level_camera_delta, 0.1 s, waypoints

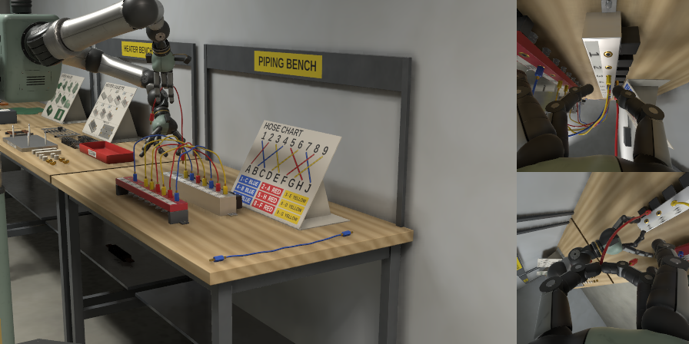R -313 225 2519, 5 80 60, -6 60 -79, 0, tips 0 -11 129, 23 77 145, 0 5 131, -23 78 145. L -311 471 2546, 27 76 -59, 91 0 42, 28, tips 0 24 145, 23 -103 129, 0 -22 146, -23 -102 129. Base. Camera 608, 0 21 98, 100 0 0

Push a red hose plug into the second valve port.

R483511493506486500501t500504498i500501500m500494496r500500500 L500500501500500500499t500500500i500500500m500500500 B500500500
